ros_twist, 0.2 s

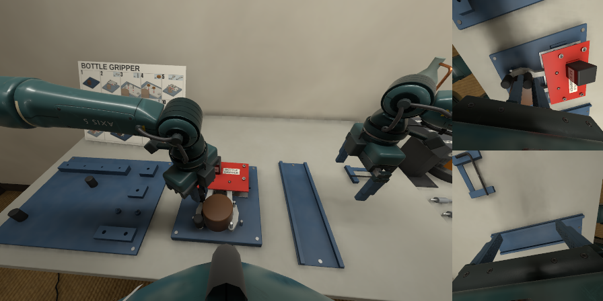R 400 -310 937, 0 0 -100, -100 9 0, 110. L 362 64 918, 7 -3 -100, 83 -56 7, 19. Base. Head 0 42. Camera 113 0 1279, 74 0 -67, 0 -100 0

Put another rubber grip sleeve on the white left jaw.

right_twist: {linear: {x: 0.000, y: 0.000, z: 0.000}, angular: {x: 0.00, y: 0.00, z: 0.00}}
right_gripper: {position: 0.110}
left_twist: {linear: {x: 0.000, y: 0.000, z: -0.026}, angular: {x: 0.00, y: 0.00, z: 0.00}}
left_gripper: {position: 0.000}
cmd_vel: {linear: {x: 0.000, y: 0.000}, angular: {z: 0.00}}
head: {pan: 0.00, tilt: 0.00}
